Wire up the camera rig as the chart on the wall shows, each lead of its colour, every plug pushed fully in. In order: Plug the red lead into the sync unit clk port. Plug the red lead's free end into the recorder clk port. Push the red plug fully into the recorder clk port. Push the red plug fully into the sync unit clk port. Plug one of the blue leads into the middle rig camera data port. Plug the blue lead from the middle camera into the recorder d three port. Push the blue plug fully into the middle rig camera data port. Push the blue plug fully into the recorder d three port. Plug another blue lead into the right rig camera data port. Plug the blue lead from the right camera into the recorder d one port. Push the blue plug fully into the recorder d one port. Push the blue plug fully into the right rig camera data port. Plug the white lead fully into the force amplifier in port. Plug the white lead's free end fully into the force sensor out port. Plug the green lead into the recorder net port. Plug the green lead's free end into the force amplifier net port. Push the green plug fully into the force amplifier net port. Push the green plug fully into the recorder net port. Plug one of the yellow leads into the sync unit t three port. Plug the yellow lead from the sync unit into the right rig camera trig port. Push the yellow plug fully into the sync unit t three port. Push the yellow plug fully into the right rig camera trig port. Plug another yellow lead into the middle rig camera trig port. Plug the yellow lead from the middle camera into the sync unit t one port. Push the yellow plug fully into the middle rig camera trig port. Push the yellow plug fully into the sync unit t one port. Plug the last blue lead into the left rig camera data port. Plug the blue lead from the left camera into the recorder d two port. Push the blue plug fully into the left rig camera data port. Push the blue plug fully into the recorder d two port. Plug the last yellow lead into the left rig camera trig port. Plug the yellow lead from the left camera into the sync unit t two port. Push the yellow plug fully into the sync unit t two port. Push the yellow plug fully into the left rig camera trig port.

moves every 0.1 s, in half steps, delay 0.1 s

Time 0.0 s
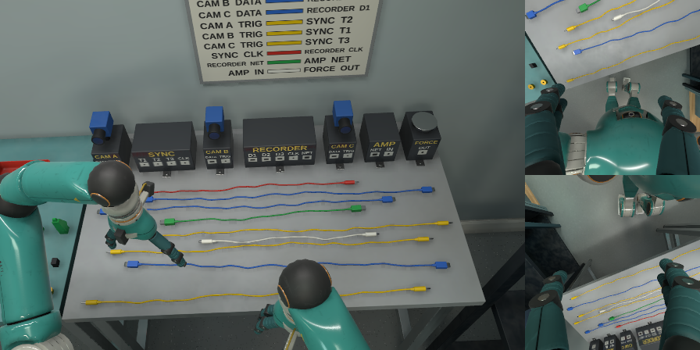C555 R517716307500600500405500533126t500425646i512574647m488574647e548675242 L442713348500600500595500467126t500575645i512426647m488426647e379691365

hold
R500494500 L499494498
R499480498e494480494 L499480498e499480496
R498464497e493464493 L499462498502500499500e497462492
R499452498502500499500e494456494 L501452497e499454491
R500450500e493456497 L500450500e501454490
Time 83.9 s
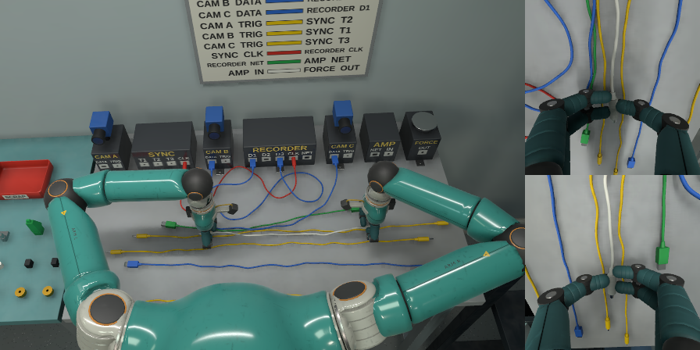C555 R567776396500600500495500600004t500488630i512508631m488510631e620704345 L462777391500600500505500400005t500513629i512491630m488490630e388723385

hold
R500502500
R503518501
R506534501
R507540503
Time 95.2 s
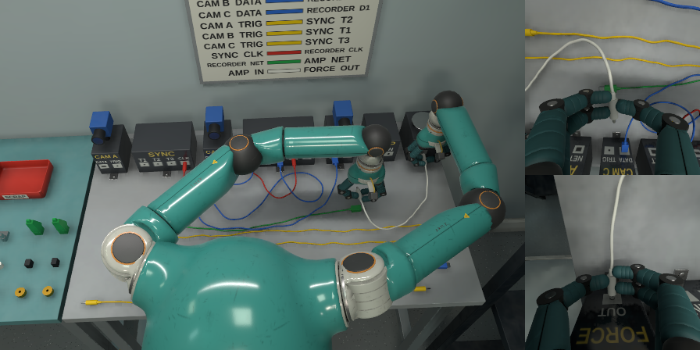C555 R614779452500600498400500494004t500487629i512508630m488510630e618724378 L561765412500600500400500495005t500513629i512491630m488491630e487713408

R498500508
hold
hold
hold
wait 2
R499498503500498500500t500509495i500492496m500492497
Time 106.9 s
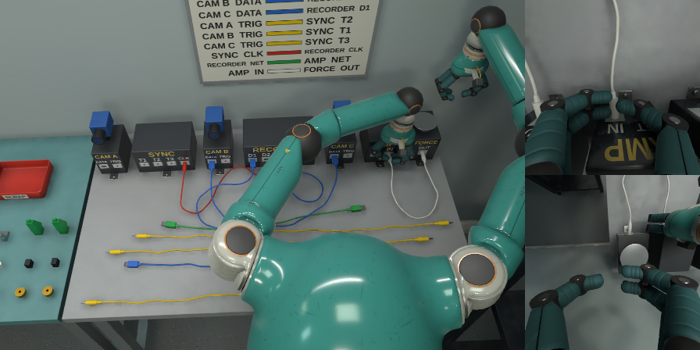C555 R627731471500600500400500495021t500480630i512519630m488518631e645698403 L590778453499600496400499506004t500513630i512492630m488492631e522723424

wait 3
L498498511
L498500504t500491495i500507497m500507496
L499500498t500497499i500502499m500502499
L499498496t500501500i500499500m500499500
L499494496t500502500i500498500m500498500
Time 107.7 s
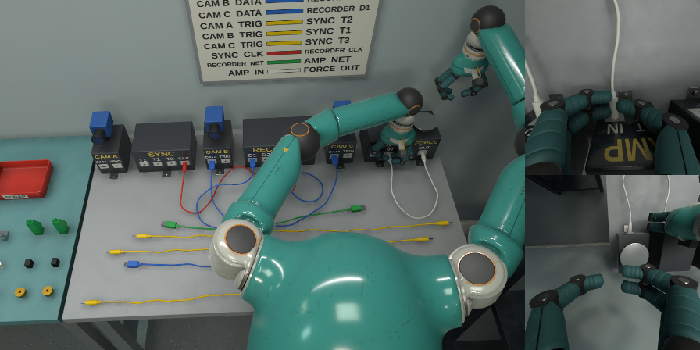C555 R627732472500600500400500495021t500480630i512519630m488518631e645698403 L589778453500600497400500505004t500513630i512492630m488492631e521723425

L501490494t500504500i500496500m500497500
L502478489t500505500i500495500m500496500
L501466480t500505500i500492500m500492500e493476504
L500452467
L499446451502500499500
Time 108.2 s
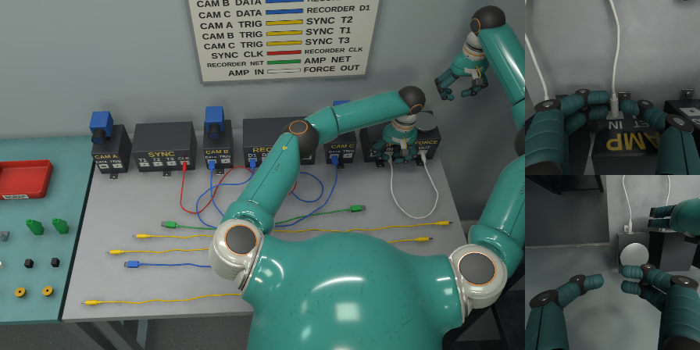C555 R627732471500600500400500495021t500480630i512519630m488518631e645698403 L590774450500600497400500505015t500518630i512486630m488486631e520720425

R502500499 L504452440
L507466438503500501500m500499499
L506478448
L503486465t500499500
L499494484500500500500
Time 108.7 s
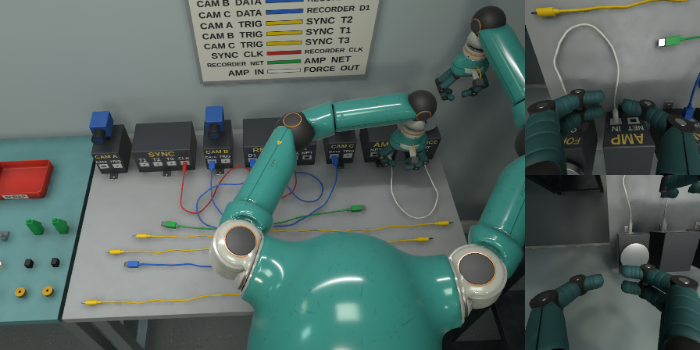C555 R627732471500600500400500495021t500480630i512519630m488518631e645698403 L591763436500600500400500505021t500520630i512482630m488482631e517715426

hold
hold
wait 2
Lt500502502i500498502m500498502
Lt500514511i500486511m500487511
Lt500531517i500466518m500466518
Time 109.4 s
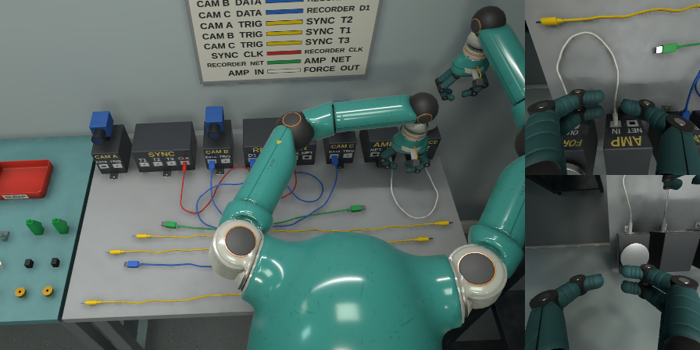C555 R627732471500600500400500495021t500480630i512519630m488518631e645698403 L591762434500600500400500505021t500519630i512482631m488481631e517714426

Lt500544514i500457514m500457514
Lt500540505i500463505m500463505
Lt500526499
Lt500513498i500487498m500487498
hold
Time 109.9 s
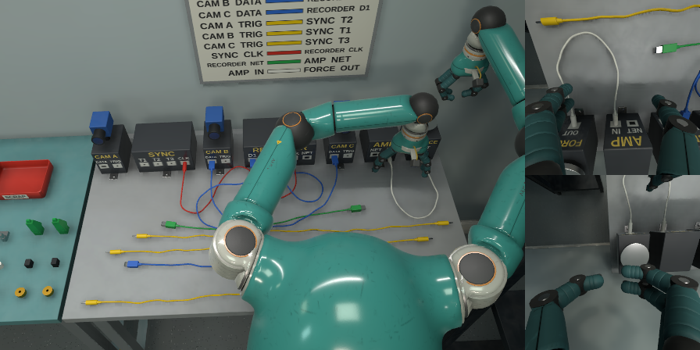C555 R627732471500600500400500495021t500480630i512519630m488518631e645698403 L591762434500600500400500505119t500570647i512433648m488434648e517715426

Lt500502499
Rt500498502i500502502m500502502
Rt500488511i500513511m500514511
Rt500470517i500533517m500534517
Rt500453514i500543514m500543514
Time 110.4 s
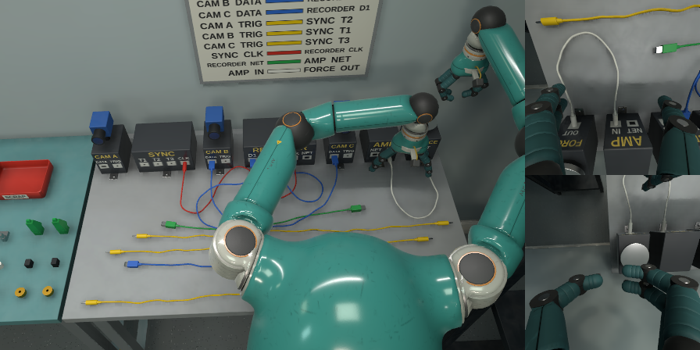C555 R627732471500600500400500495028t500477633i512522634m488522635e645698403 L591762434500600500400500505126t500575645i512426647m488426646e517715426

Rt500462506i500537506m500537505
Rt500475499
Rt500489497i500513498m500513498
hold
hold
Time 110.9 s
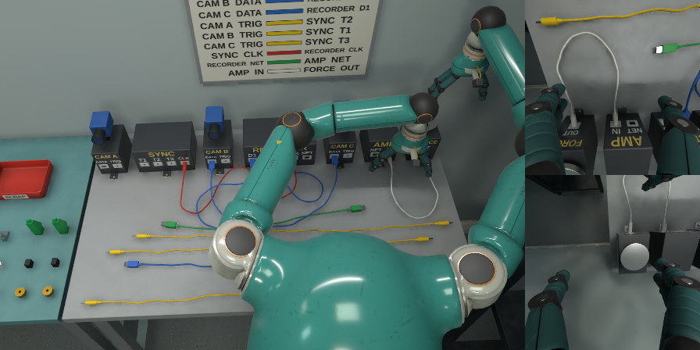C555 R627732471500600500400500495125t500427646i512570648m488570648e645698403 L591762434500600500400500505126t500575645i512426647m488426646e517715426

B499501501
Rt500499500 B494505509
B485513523
B475520536
R492494496 B469524544
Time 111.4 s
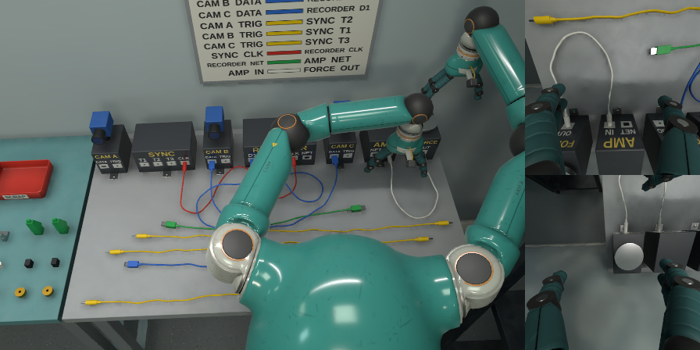C555 R621733472499600500400499492126t500425645i512574647m488574647e640698404 L585762433499600499400499502126t500575645i512426647m488426646e511715423

B469524545
B475520538
B484513524
hold
hold
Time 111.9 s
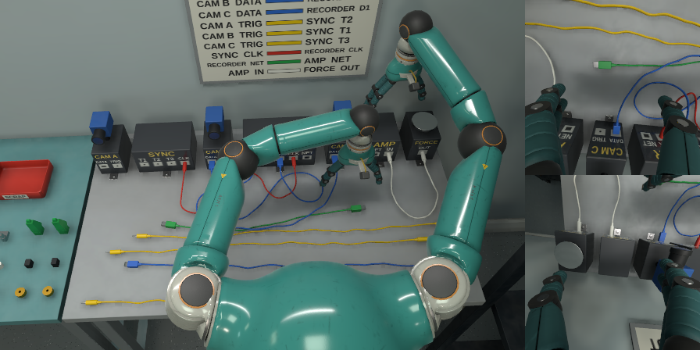C555 R584731467500600500403500477126t500425645i512574647m488574647e614698404 L555762424500600500401500488126t500575645i512426647m488426646e485715405

hold
hold
hold
hold
hold
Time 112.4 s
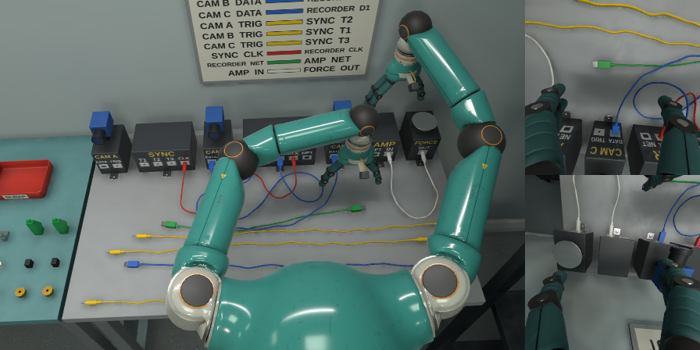C555 R585732468500600500403500477126t500425645i512574647m488574647e615698404 L556762425500600500401500488126t500575645i512426647m488426646e485715405

R493502486500506500500e515494490 L483500497500494500500t500498500i500501500m500502500
R482504466500514500500e528490484 L461500492500488500500t500489500i500510500m500510500
R476504449500524500500e536494481 L440500492500482500500t500487500i500512500m500512500
R471506438500530500500e539500479 L426500489500476500500t500489500i500511500m500511500
R466504429498532501500e536500479 L416500488500472500500t500492500i500510500m500511500
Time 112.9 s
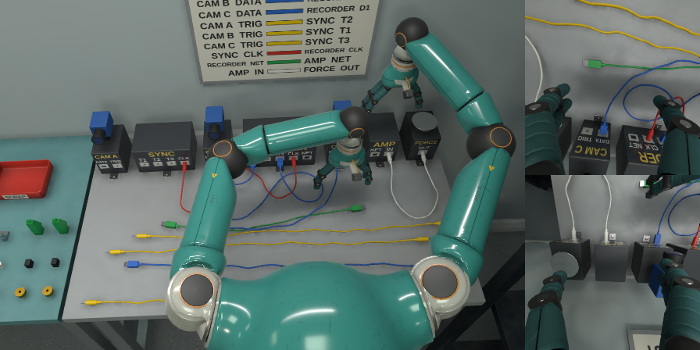C555 R582733461500600500401500488126t500425645i512574647m488574647e620697401 L549762423500600500402500480113t500566646i512435647m488435647e477715406

R462502424498534501500e530496480 L411502484498472501500t500494500i500511500m500511500
R465504425498536501500e527494480 L409502481498470501500t500495500i500511500m500511500
R467510428498536501500t500505500i500496500m500496500 L409500481498470501500t500495500i500511500m500511500
R472518439498536501500t500512500i500488500m500488500 L410502480498470501500t500493500i500511500m500511500
R475522452498534501500t500512500 L410502480500470500500t500492500i500511500m500512500
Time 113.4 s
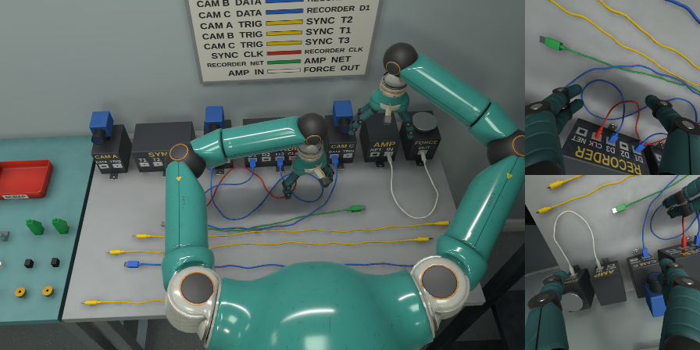C555 R573734441500600500402500520126t500426646i512573647m488573647e628696395 L524762418500600500411500454087t500555646i512451647m488451647e452717405

R481526464498534501500t500510499i500490499m500490499 L407504482498470501500t500491500i500511500m500512500
R484530472500536500500t500507500i500490500m500490500 L406504488498470501500t500491500i500512500m500512500
R486532475500536500500t500506500i500489500m500489500 L408506491498470501500t500491500i500512500m500512500e413494459
R487532477498536501500t500505500i500488500m500488500 L408506491498470501500t500492500i500513500m500512500
R489532476498536501500t500506500i500489500m500489500 L407504487500470500500t500489500i500506500m500506500
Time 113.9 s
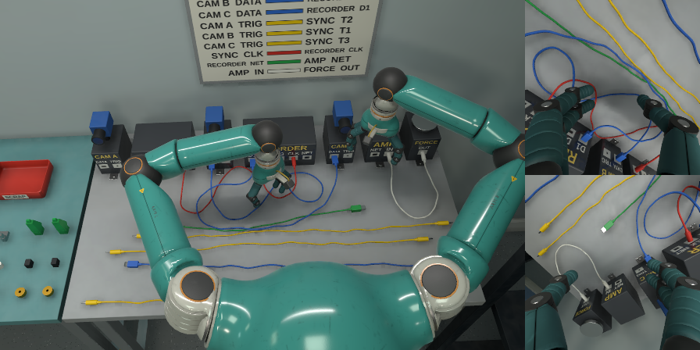C555 R568742431500600500414500551096t500442646i512555647m488555647e631698394 L499763414500600500428500431057t500543646i512468647m488469647e428718396

R489532476500536500500t500507500i500489500m500489500 L407502482500470500500t500488500i500506500m500506500
R490532478500534500500t500508500i500488500m500488500e505502497 L403502480498470501500t500488500i500504500
R491532479500534500500t500509500i500488500m500488500e505500497 L403502480498470501500t500498499i500503499m500503499
R491532479500536500500t500509500i500488500m500488500 L404502482500470500500t500493498i500508498m500507498
R490534478500536500500t500509500i500488500m500488500 L408502484500470500500t500498499i500502499m500501499
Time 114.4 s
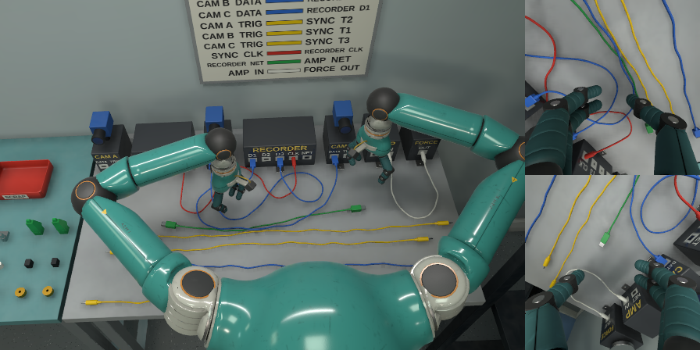C555 R565750425500600500435500576068t500452646i512537647m488538647e633699393 L473764409500600500451500413034t500528646i512477647m488478647e406715378

R490532478500534500500t500509500i500488500m500488500 L406502485498470501500t500491498i500506499m500505499
R490530481500534500500t500512500i500494500m500494500 L404500484498470501500t500486496i500509497m500509497
R491532482498536501500t500512500i500495500m500495500 L404498482500470500500t500501501i500498501m500499501
R492534481499534503500t500512500 L407498482500472500500t500503502i500494501m500495501
R495540484500530500500t500502499i500496499m500496499 L421512485501476502500i500493502m500493502
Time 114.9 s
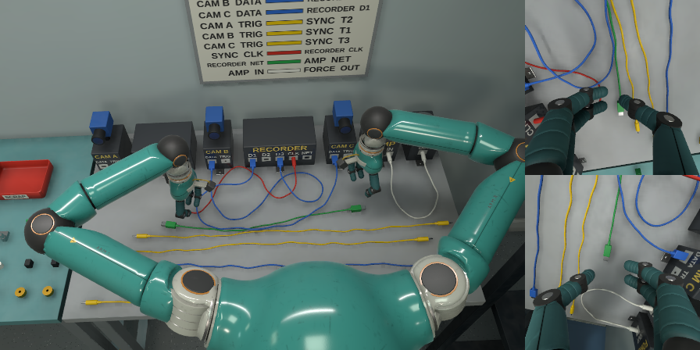C555 R563759419500600500464500593039t500468646i512524647m488524647e633701394 L447764404501600500477500403015t500517643i512486645m488486644e392707353

R494546487500526500500t500504498i500494498m500494498 L438526490501480502500
R495544492500518500500t500502500i500499500m500499500 L463534495498488501500
R499536496t500507499i500497499m500497499e501508502 L484532498
R500520500500502500500t500509498i500496499m500495499 L497518499500500500500
Rt500501501i500502501m500502501
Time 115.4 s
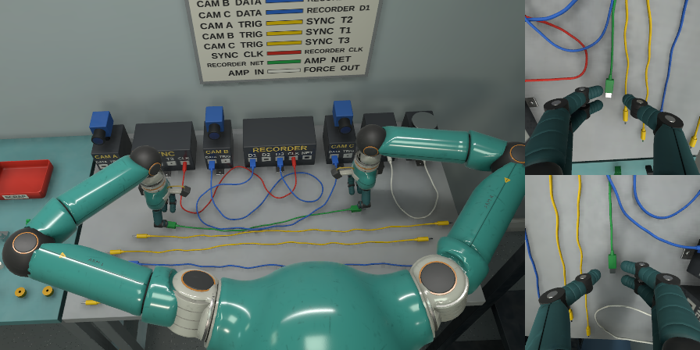C555 R561770416500600500483500599027t500476645i512519646m488520646e633705395 L433770402500600499492499400027t500523645i512479646m488479646e390703342

Ri500504501m500504501 L500500500
hold
R500500500t500499500
hold
hold
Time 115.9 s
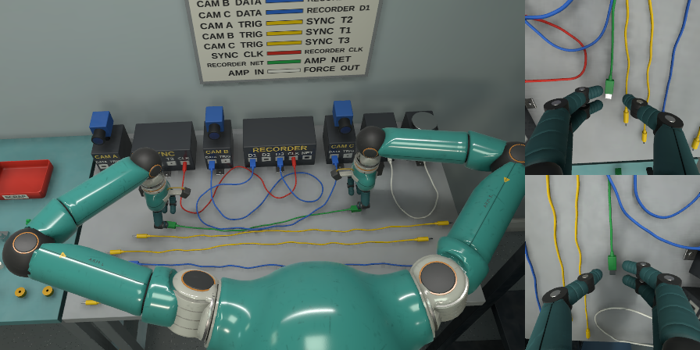C555 R561771416500600500484500599027t500477645i512522646m488522647e633705395 L433771402500600500492500400027t500523645i512479646m488479646e390703341

hold
R500516500500502500500 L503514505500502500500
R498532501 L507528507500506500500
R498540501501504502500 L507540507500506500500
R502540499 L505542508500506500500
R501532497500502500500 L503534505
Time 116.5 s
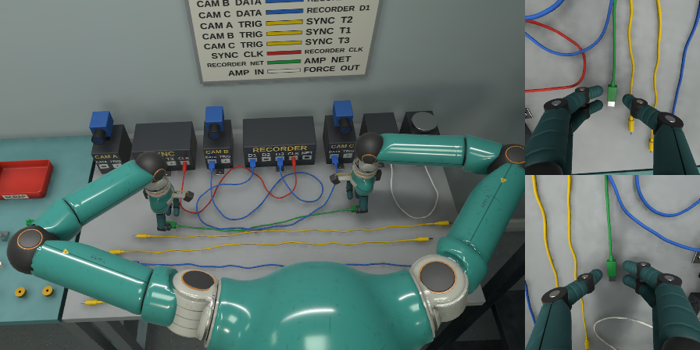C555 R561778417499600500486500599028t500477645i512522646m488522647e632708396 L435778403500600499488499401027t500523645i512479646m488479646e390706344

R499524498 L501524502
R497518499 L499518498
R499516498 L499516498
L499510498
hold
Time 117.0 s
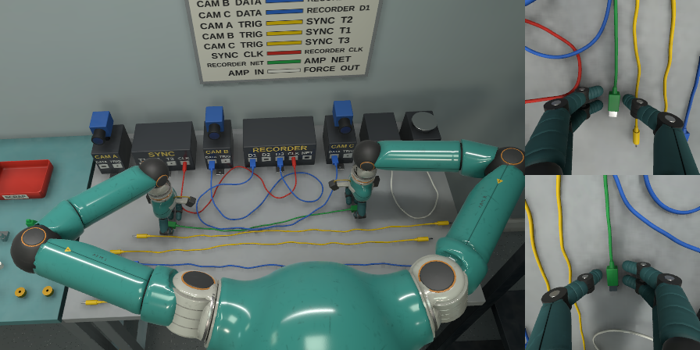C555 R561783416500600500487500599027t500477645i512522646m488522646e632711397 L435783403500600500487500401027t500523645i512479646m488479646e390708346

hold
Rt500503500i500496500m500496500 Lt500497500i500503500m500503500
Rt500504500 Lt500496500i500504500m500504500
Ri500496500m500496500
Rt500504500i500496500m500496500 Lt500496500i500504500m500504500
Rt500504500i500496500m500496500 Lt500496500i500504500m500504500
Ri500496500m500496500 Lt500496500i500504500
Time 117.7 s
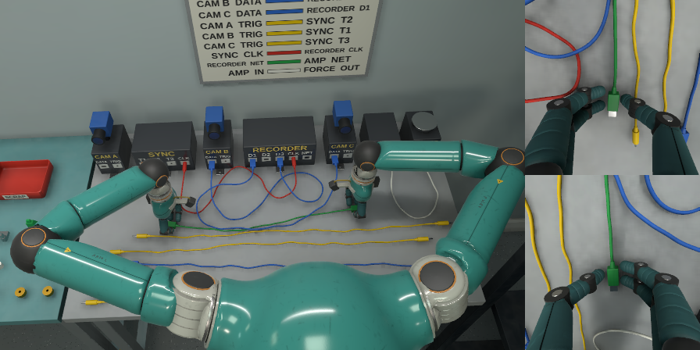C555 R561783416500600500486500599020t500481645i512518646m488518646e632711397 L435783403500600500487500401020t500520645i512483646m488483646e390708346

Rt500504500i500496500m500496500 Lt500496500i500504500m500504500
Rt500504500i500496500m500496500 Lt500496500i500504500m500504500
Rt500499500i500496500m500496500 Lt500501500i500504500
Rt500502499i500499499m500499499 Lt500498499i500501499m500501499
R500504500t500506497i500496498m500496498 L501504502t500493497i500503498m500503498
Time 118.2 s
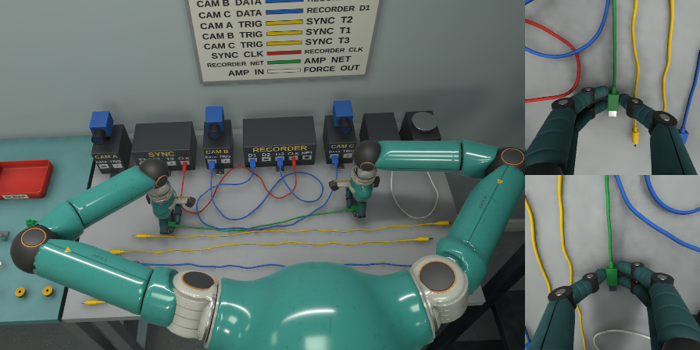C555 R561783416500600500486500599013t500483645i512514647m488514647e632711397 L435783403500600500487500401013t500517646i512487647m488487647e390708346

R499494498t500511496i500494498m500494498 L500492500t500488496i500505498m500505498
R498478501i500494498m500494498 L501478502i500506498m500506498
R497460499i500493498 L504462499t500491497i500507498m500507498
R496452498i500492497m500493497 L508454497t500495498i500506498m500505498
R494460499 L506460498
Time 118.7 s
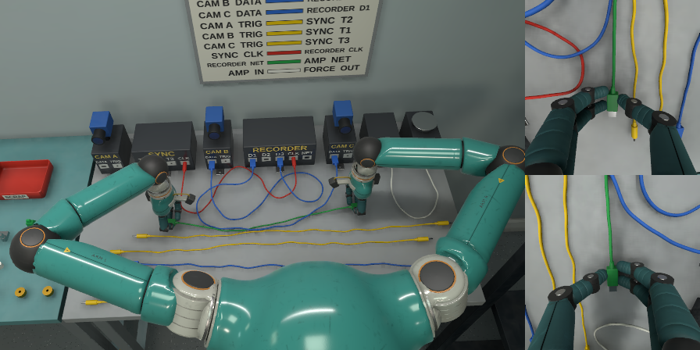C555 R561779416500600500486500599011t500485644i512514646m488514646e632709396 L435779403500600500487500401011t500515645i512487646m488486646e390707345

R494472502 L504474499
R496486501e496488501 L503486501i500505498
R497494499e496490501
hold
hold
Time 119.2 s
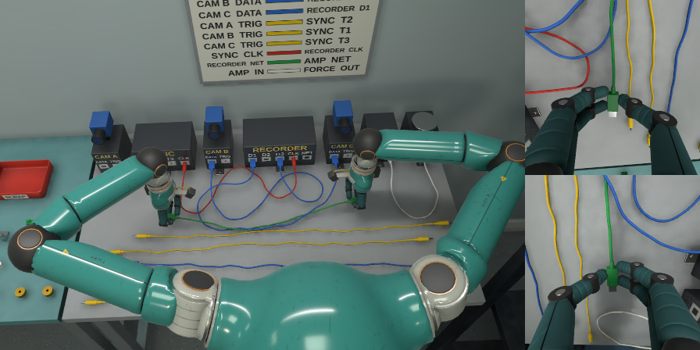C555 R559772416500600500486500599011t500485644i512513646m488513646e631706396 L436772403500600500487500401012t500516645i512487646m488487646e390706345

hold
hold
R503486505500494500500 L508486504500504500500e502494506
R507474507500488500500 L518472510500510500500
R512474514501480502500 L541472516501518502500
R515484519500472500500 L564484520500528500500
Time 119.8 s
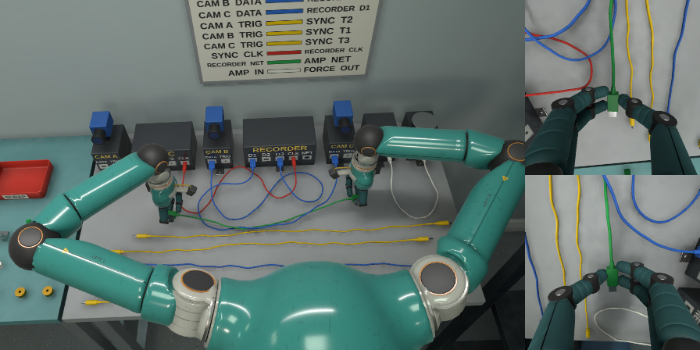C555 R560769417500600500482500598011t500485644i512513646m488513646e632704396 L438769404500600500484500401012t500516645i512487646m488487646e391705346

R516488521500466500500 L575488527500534500500
R515490519500464500500 L579488532502534499500
R517492518502464499500 L580490531502534499500e538522580
R518492520502464499500 L579492529500536500500e543520577
R518494520500464500500 L578496528500536500500e547518572
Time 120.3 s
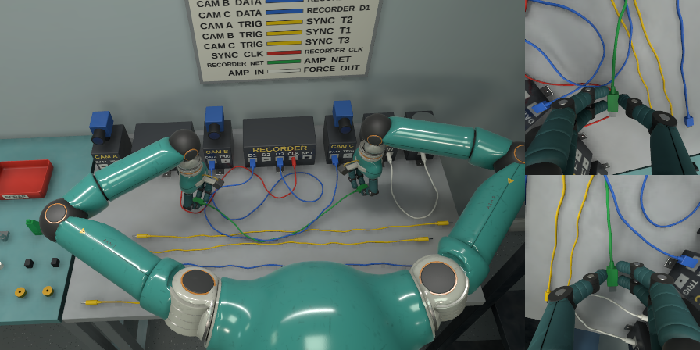C555 R564765422499600501453499588011t500485644i512513646m488513646e634704394 L458765412500600501456501410012t500516645i512487646m488487646e398713366

R518496520500464500500 L579498525502536499500
R518496520501464502500 L581494528502536499500
R518498520501464502500 L582496527502536499500
R518498520500464500500 L585496531502534499500
R518498520502464499500 L585498531502534499500
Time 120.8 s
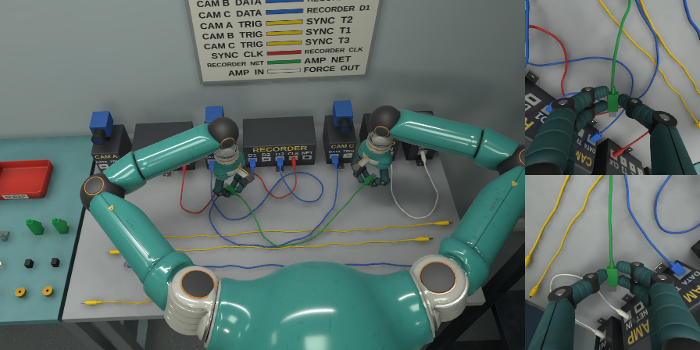C555 R569764427498600501426498567011t500485644i512513646m488513646e636705392 L479764419501600501428501431012t500516645i512487646m488487646e413717386

R517498518502464499500 L584500529502536499500
R517498518500464500500t500507498i500493497m500495498 L582500527502536499500
R516500521500464500500t500505499i500494498m500496499 L580500527502536499500
R514502522501464502500e502498499 L577502526502536499500e571496532
R516504521501464502500t500506498i500495498 L576502529502534499500
